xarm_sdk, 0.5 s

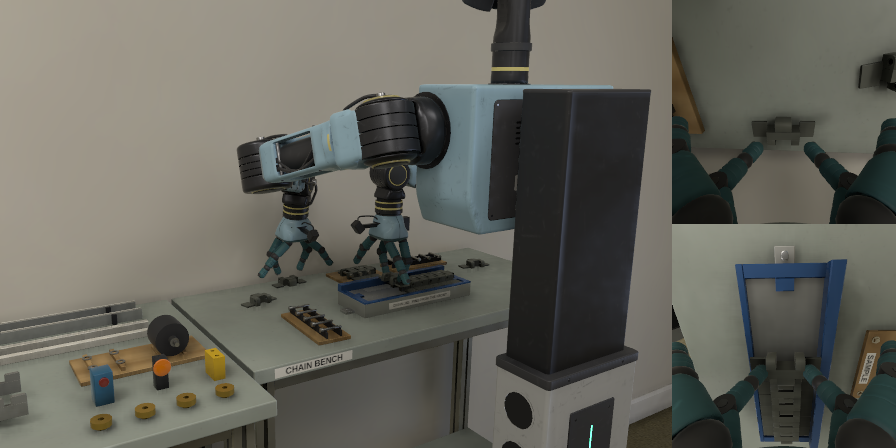R 362 16 70, -1 1 -100, 100 0 -1, 112, tips 19 -92 115, 19 92 115, -19 28 133, -19 -25 133. L 579 133 41, 12 0 -99, -4 100 -1, 112, tips 19 92 115, 19 -91 115, -19 -30 131, -19 30 132. Base. Camera -739 828 483, 83 -51 -22, -52 -85 1
right.set_servo_cartesian([361.5, 16.1, 70.4, -179.4, -0.6, 89.9])
right.set_gripper_position(850)
right.move_thumb(18.6, -92.1, 115.2)
right.move_index(18.6, 91.8, 115.0)
right.move_middle(-18.6, 27.7, 133.1)
right.move_ring(-18.6, -24.8, 133.4)
left.set_servo_cartesian([578.7, 133.2, 41.4, -179.7, 6.9, -177.8])
left.set_gripper_position(850)
left.move_thumb(18.6, 92.3, 114.7)
left.move_index(18.6, -91.2, 115.3)
left.move_middle(-18.6, -30.0, 131.1)
left.move_ring(-18.6, 29.6, 131.5)
base.move(0.0, 0.0, 0.0)

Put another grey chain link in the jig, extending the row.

right.set_servo_cartesian([361.8, 16.2, 66.3, -179.3, -0.7, 89.9])
right.move_thumb(18.6, -92.2, 114.7)
right.move_index(18.6, 91.8, 115.5)
right.move_middle(-18.6, 12.1, 129.5)
right.move_ring(-18.6, -9.4, 129.7)
left.set_servo_cartesian([578.7, 133.6, 41.4, -179.8, 6.9, -177.8])
left.move_thumb(18.6, 92.0, 114.7)
left.move_index(18.6, -91.4, 114.9)
left.move_middle(-18.6, -30.1, 131.0)
left.move_ring(-18.6, 29.6, 132.0)
